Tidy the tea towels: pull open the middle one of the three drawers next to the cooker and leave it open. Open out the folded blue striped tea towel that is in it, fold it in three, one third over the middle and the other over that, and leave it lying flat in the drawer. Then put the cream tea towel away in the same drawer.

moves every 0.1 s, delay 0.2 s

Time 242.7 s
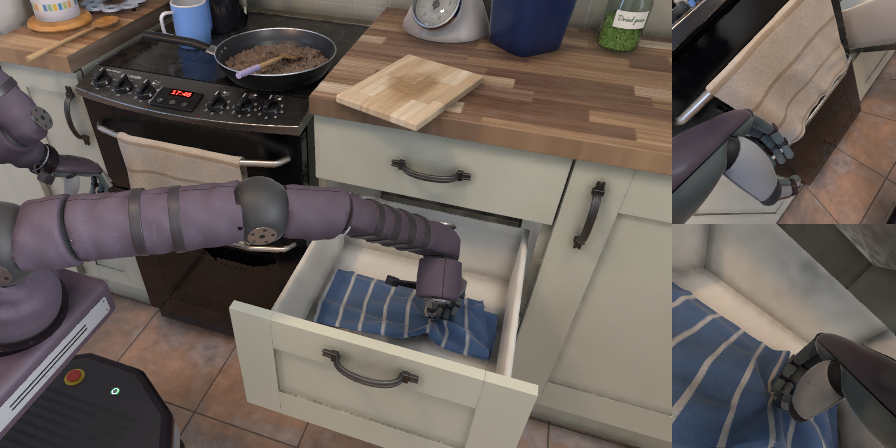C540 R555725448499600503538497592000t512536639i520551641m503552641r486556638l471559623e472622405 L364686488501600500435501424025t515478640i521439641m504438641r487438636l473435620e310548464

R501500506t502472496i500516498m501516498r503510497l502512497
R501499504t501481496i500506499m500503499
Ri500501500
R500498501t499508502i500496500r500496500l500495500
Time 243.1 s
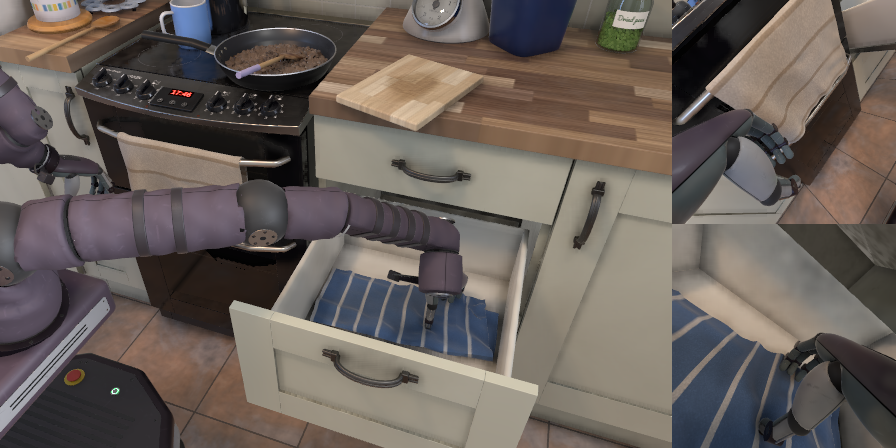C540 R556725451499600503538498592083t516490638i521588640m504588640r487585636l473590621e472624407 L364686488501600500435501424025t515478640i521439641m504438641r487438636l473435620e310548464

Rt499522504i500492500m500497500
Rt500529503i500489500m500495500
Rt500522501i500491500m500494500r500498500l500498500
Rt500510500m500495500r500495500l500496500
